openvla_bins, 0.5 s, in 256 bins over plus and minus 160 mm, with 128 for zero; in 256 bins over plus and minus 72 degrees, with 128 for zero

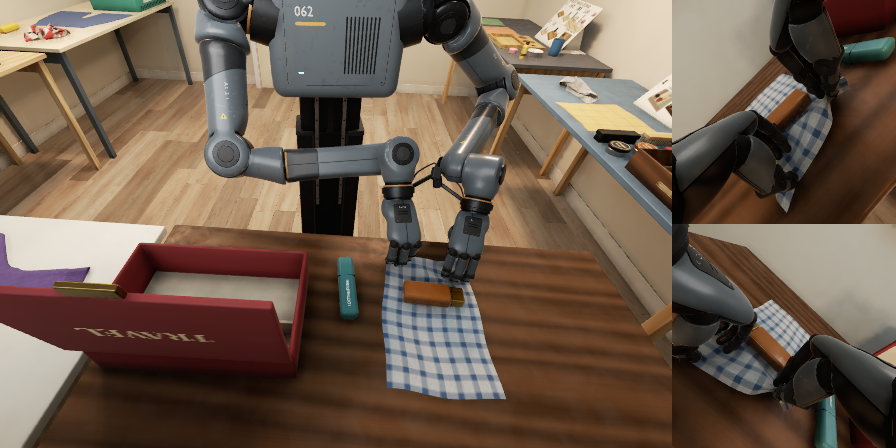R 144 74 704, -3 73 69, 7 69 -72, 0, tips 16 37 125, 24 50 125, 6 49 125, -13 48 121. L 260 96 733, -3 73 69, 28 -65 70, 27, tips 17 -24 124, 25 -68 125, 6 -68 125, -14 -67 121. Base. Camera 582, 3 -73 -69

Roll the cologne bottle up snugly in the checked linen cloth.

128 128 128 128 128 128 0 128 128 128 128 128 128 128 128 128 128 128 128 126 132 124 128 128 128 31 128 125 128 128 134 128 128 134 128 129 135 128 128 128 128
